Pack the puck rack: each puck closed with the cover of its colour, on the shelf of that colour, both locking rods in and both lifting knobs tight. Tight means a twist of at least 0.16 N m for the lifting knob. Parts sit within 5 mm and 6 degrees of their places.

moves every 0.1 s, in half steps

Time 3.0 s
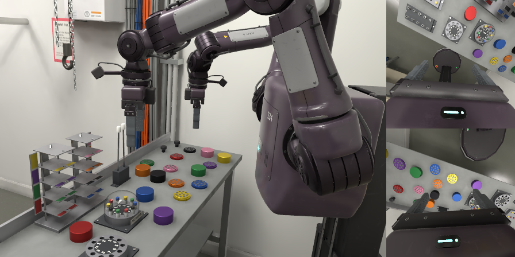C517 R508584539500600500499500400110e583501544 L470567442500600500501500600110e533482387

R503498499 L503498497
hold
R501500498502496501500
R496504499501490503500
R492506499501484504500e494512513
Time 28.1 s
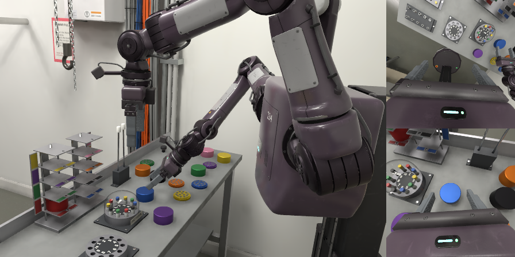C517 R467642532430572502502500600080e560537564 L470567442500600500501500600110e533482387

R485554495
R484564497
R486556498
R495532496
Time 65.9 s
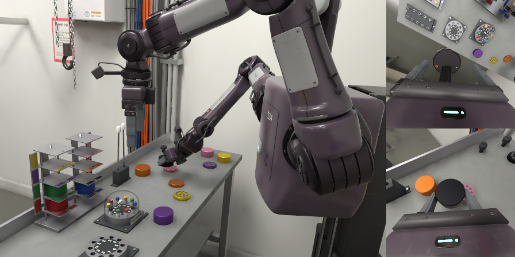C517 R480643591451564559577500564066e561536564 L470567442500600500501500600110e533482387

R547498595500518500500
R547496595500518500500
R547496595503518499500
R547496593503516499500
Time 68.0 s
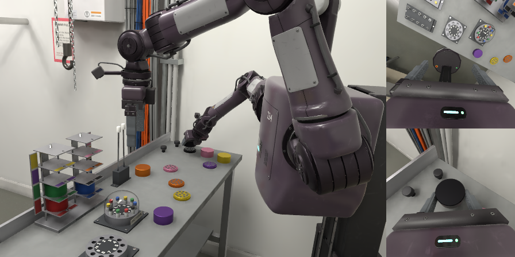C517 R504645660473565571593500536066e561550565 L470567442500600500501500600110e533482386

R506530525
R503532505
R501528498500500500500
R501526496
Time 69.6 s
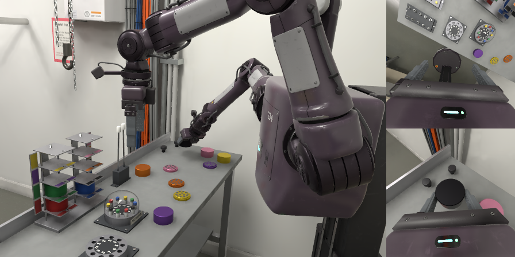C517 R497639644466565568589500545066e561538564 L470567442500600500501500600110e533482386

R459490400499486502500
R459488400499486502500
R460484396500484500500
R460484396500484500500
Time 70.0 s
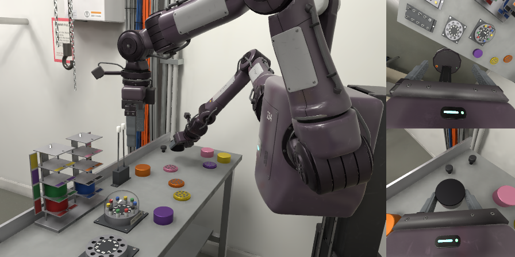C517 R488637623459565564584500554066e561530563 L470567442500600500501500600110e533482387

R460486396500486500500
R460488398500486500500e506502500
R460488398500486500500
R462488399500486500500
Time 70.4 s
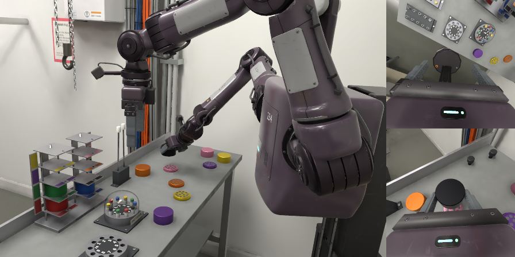C517 R479635600452565559578500563066e562528562 L470567442500600500501500600110e533482387

R462488399499484502500
R460488396499484502500
R460486396502486501500
R462486399502486501500
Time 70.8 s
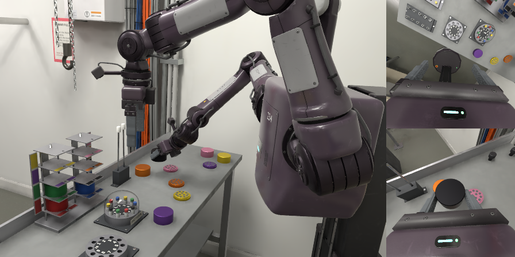C517 R470632578445564554570500571066e562532563 L470567442500600500501500600110e533482387

R462488399500486500500
R462488399500486500500
R462488399500486500500
R460486396499484502500
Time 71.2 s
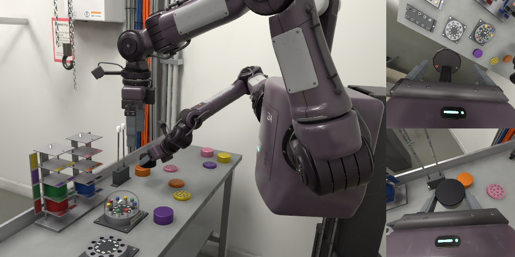C517 R463631558441565548563500578066e561545565 L470567442500600500501500600110e533482387

R460486396499484502500
R462486397500486500500
R462488399500486500500
R460488398499486502500
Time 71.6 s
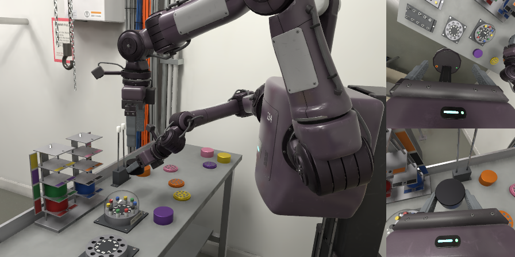C517 R454628536436565541554500584066e555568563 L470567442500600500501500600110e533482387

R460488396499486502500
R463486395500486500500
R464486398500486500500
R470488412499488502500
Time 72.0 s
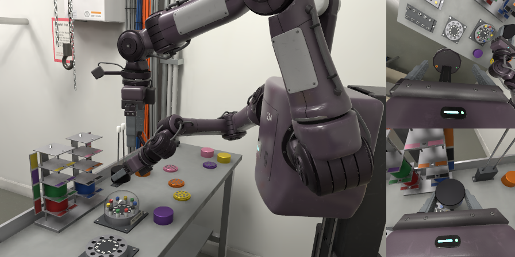C517 R444626511431564533543500590066e544588552 L470567442500600500501500600110e533482387

R476490431499490502500
R488492460500494500500
hold
hold
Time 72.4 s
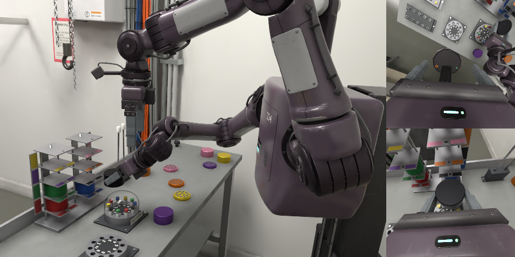C517 R441625505430565530540500592066e539594547 L470567442500600500501500600110e533482387

hold
hold
hold
hold
hold
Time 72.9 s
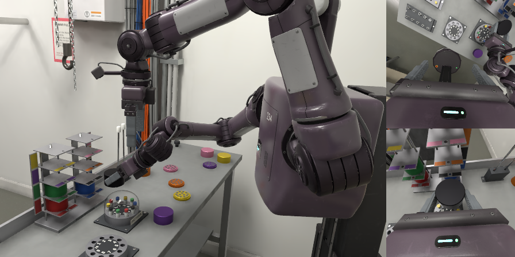C517 R441625505430565530540500592066e539593547 L470567442500600500501500600110e533482387

hold
R480500508
R456504519502500501500
R446504524
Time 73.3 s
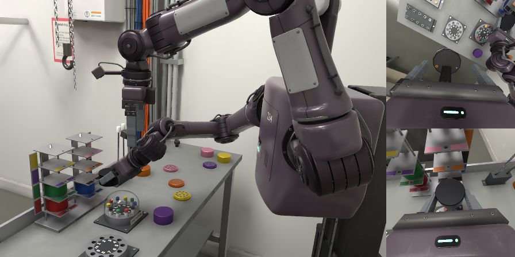C517 R435626508430564531540500592066e537590548 L470567442500600500501500600110e533482387

R446500522
R449496521
R453496520
R463500515
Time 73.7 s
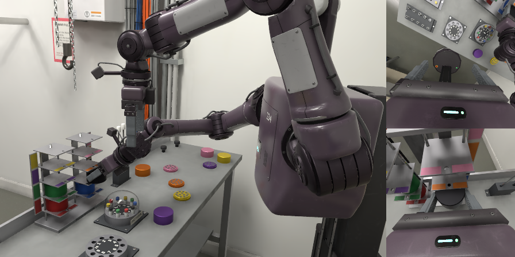C517 R424627512430564531540500592066e532587548 L470567442500600500501500600110e533482387

R473504510499500502510
R486502504
hold
hold
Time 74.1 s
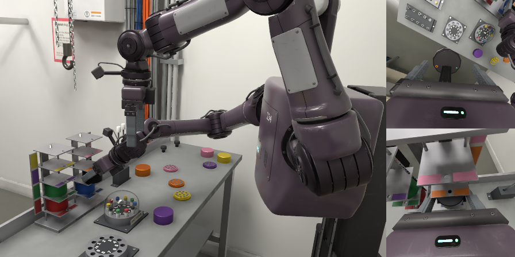C517 R420628514430564531540500592076e530586547 L470567442500600500501500600110e533482387

hold
hold
R520500490500500500484
R537500483
R542500480
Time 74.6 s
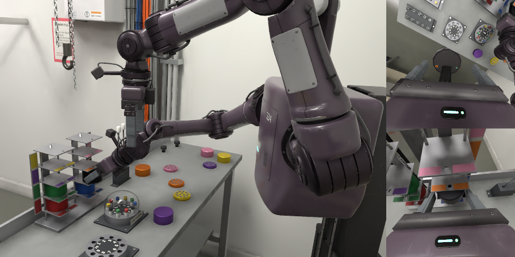C517 R423628513430564531540500592076e532587548 L470567442500600500501500600110e533482387

R540502481
R525500489
hold
hold
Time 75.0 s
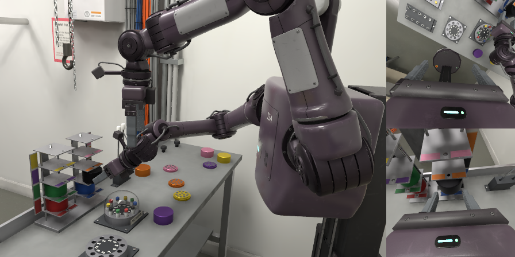C517 R429628510430564531540500592060e534587549 L470567442500600500501500600110e533482387

R501498498500500500480
hold
hold
hold
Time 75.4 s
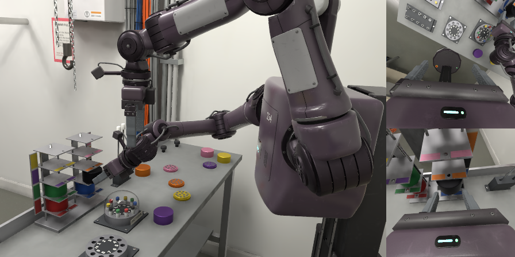C517 R429628510430564531540500592052e534587549 L470567442500600500501500600110e533482387

hold
hold
R498498499
R485498506
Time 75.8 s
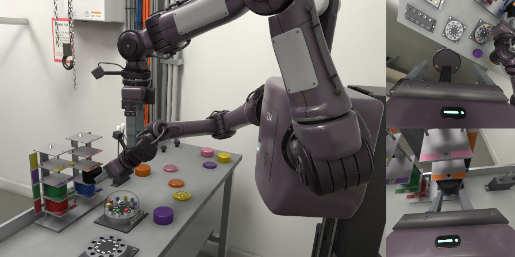C517 R429628510430564531540500592040e534587549 L470567442500600500501500600110e533482387

R471498512
R463498515
R463498515
R478496510
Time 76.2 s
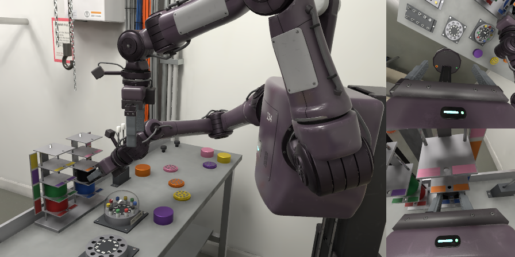C517 R421629514430564531540500591040e530586548 L470567442500600500501500600110e533482387

hold
hold
hold
hold
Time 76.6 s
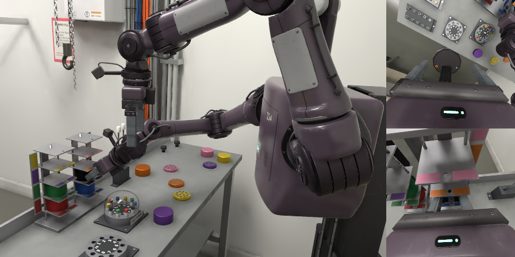C517 R420628514430564531540500592040e530586547 L470567442500600500501500600110e533482387

hold
R530498485
R561498474502500501540
R585498478502502501500
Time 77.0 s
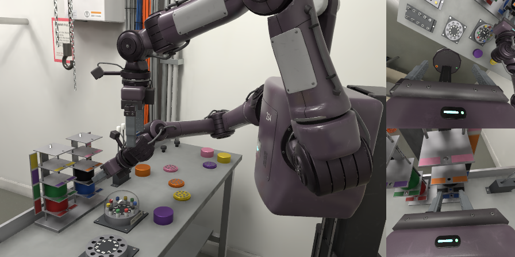C517 R429629511430564531540500592040e533586549 L470567442500600500501500600110e533482387

R595498493500506500500
R587502529500510500500
R575506567500516500500
R564508586500518500500
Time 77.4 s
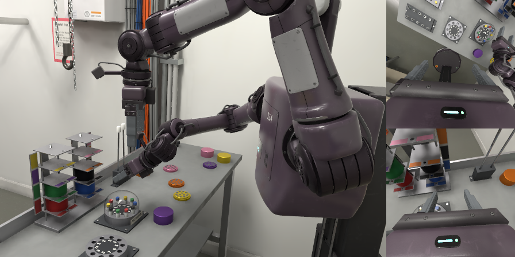C517 R447630520432564537548500588073e545582556 L470567442500600500501500600110e533482387

R560506591501518498500
R559504591501518498500
R559506589500518500500
R560506591502518501500
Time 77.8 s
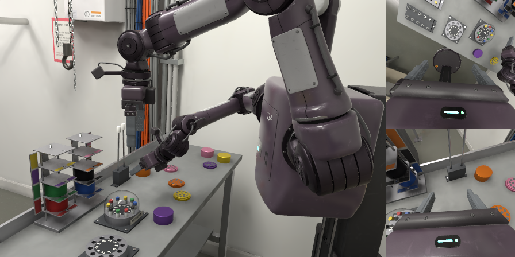C517 R460631540438564546560500580080e556565564 L470567442500600500501500600110e533482387

R561506590502518501500
R561506590500518500500
R561506590501518498500
R559506591501518498500
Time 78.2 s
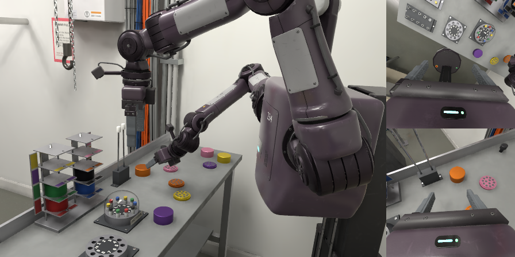C517 R472633561445564554570500571080e561543565 L470567442500600500501500600110e533482387

R559506589500518500500
R561506590500518500500
R561506590500518500500
R563506590500516500500
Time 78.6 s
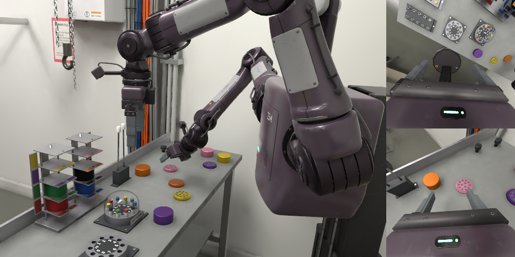C517 R484635579452564560578500563080e563528562 L470567442500600500501500600110e533482387

R561504590502516501500
R561506590502518501500
R562506588500518500500
R562504588500518500500
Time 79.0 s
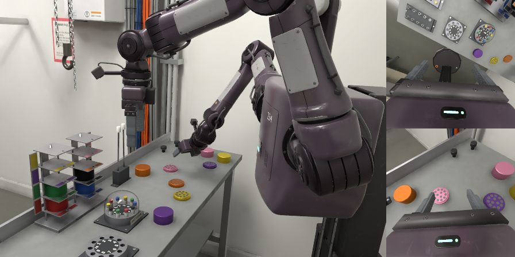C517 R498637602461564566586500550080e563522560 L470567442500600500501500600110e533482387

R562506588500518500500
R562506588501518498500
R562506588501518498500
R562506588500518500500
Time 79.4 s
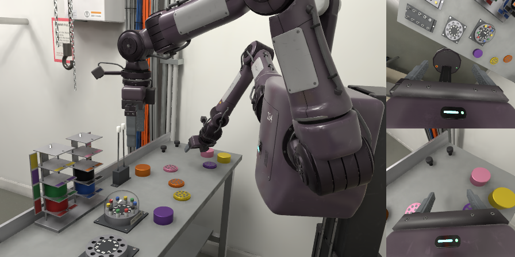C517 R512639622471564571593500538080e563522560 L470567442500600500501500600110e533482387

R562504588500518500500
R560504587502518501500
R559504585502516501500
R552504572500514500500
